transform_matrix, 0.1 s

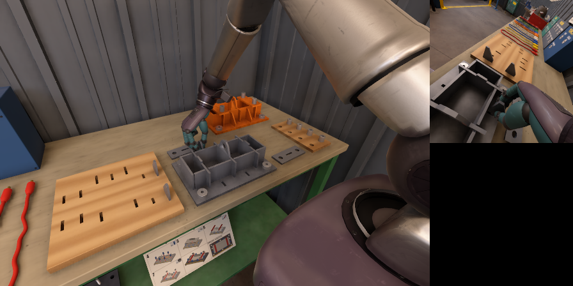R 566 39 41, -13 -13 -98, -1 99 -13, 1, tips 15 37 124, 24 53 125, 7 54 125, -10 42 56, -22 41 51. Base. Camera 60 273 434, 71 -42 -56, -50 -87 1
matrix: -0.991 -0.012 -0.134 0.566 0.006 0.991 -0.131 0.039 0.134 -0.131 -0.982 0.041; gripper: 0.001; thumb: 0.015 0.037 0.124; index: 0.024 0.053 0.125; middle: 0.007 0.054 0.125; ring: -0.010 0.042 0.056; little: -0.022 0.041 0.051
base: 0.000 0.000 0.000

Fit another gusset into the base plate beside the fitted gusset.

matrix: -0.987 0.008 -0.160 0.563 0.029 0.991 -0.129 0.040 0.158 -0.132 -0.979 0.036; gripper: 0.000; thumb: 0.016 0.051 0.120; index: 0.022 0.046 0.123; middle: 0.006 0.047 0.122; ring: -0.011 0.042 0.057; little: -0.021 0.041 0.051
